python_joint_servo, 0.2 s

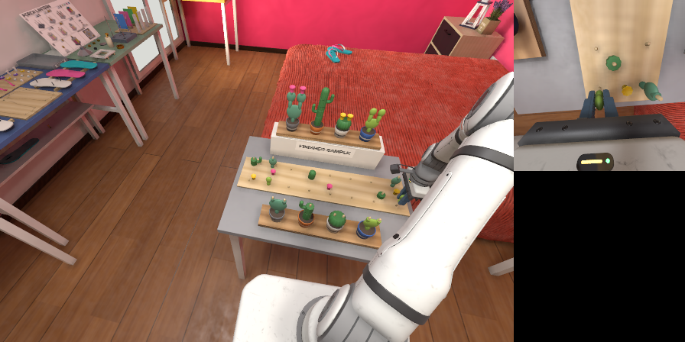R joints 32 43 102 0 34 61, 523 -286 54, 0 -1 -100, 100 -5 0, 14. Torso joints 505. Base. Camera 0 162 752, 63 10 -77, 16 -99 0
arm.servo_j([0.553, 0.756, 1.782, -0.006, 0.599, 1.071])
arm.gripper.move(0.014)
torso.move(0.505)
base.move(0.000, 0.000, 0.000)

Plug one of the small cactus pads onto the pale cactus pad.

arm.servo_j([0.554, 0.687, 1.785, -0.005, 0.666, 1.069])
arm.gripper.move(0.009)
